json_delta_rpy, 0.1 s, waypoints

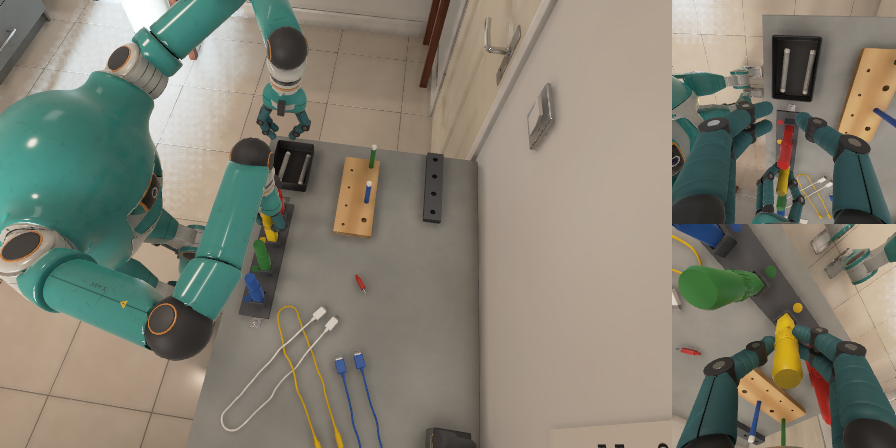R 438 -18 117, 0 0 -100, -82 58 0, 16, tips 0 -16 145, 12 17 146, -12 17 146. L 435 174 194, -13 0 -99, 99 0 -13, 25, tips 0 22 145, 12 -20 146, -12 -21 146. Base. Camera 639 -433 948, -6 46 -89, 99 15 2

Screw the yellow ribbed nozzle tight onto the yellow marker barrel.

{"right": {"position": {"x": -2.0, "y": -0.3, "z": -2.0}, "rotation": {"roll": 0.1, "pitch": 0.0, "yaw": -51.9}, "grip": 0.01, "thumb": {"thumb_x": 0.0, "thumb_y": 14.4, "thumb_z": -5.9}, "index": {"index_x": 0.0, "index_y": -9.4, "index_z": -3.1}, "middle": {"middle_x": 0.0, "middle_y": -13.4, "middle_z": -4.9}}, "left": {"position": {"x": 0.7, "y": 0.0, "z": 0.8}, "rotation": {"roll": -0.1, "pitch": 0.0, "yaw": 0.0}, "grip": 0.19, "thumb": {"thumb_x": 0.0, "thumb_y": -0.7, "thumb_z": -0.2}, "index": {"index_x": 0.0, "index_y": 0.5, "index_z": 0.1}, "middle": {"middle_x": 0.0, "middle_y": -0.1, "middle_z": 0.0}}, "base": {"forward": 0.0, "left": 0.1, "turn_left": 0.0}}
